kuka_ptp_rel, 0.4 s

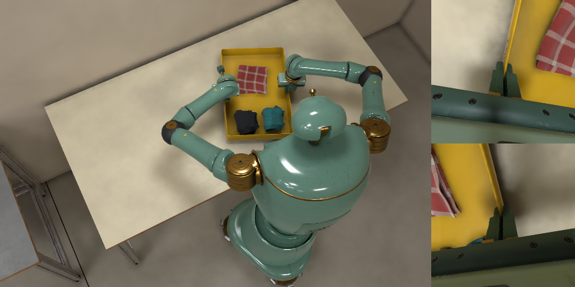R joints 77 32 -80 102 106 -111 118, 473 -125 840, 0 0 -100, -24 -97 0, 3. L joints 77 38 -83 105 81 -90 81, 535 145 839, 33 -8 -94, -24 -97 0, 3. Torso joints 280. Base. Camera -355 519 2679, 34 -14 -93, -29 -96 3

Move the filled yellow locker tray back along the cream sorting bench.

R: PTP_REL {A1 1.33, A2 0.14, A3 -0.10, A4 0.61, A5 1.62, A6 -0.77, A7 0.90}
R: GRIP(0.1)
L: PTP_REL {A1 1.04, A2 0.30, A3 0.28, A4 0.72, A5 1.45, A6 -1.07, A7 0.48}
L: GRIP(0.2)
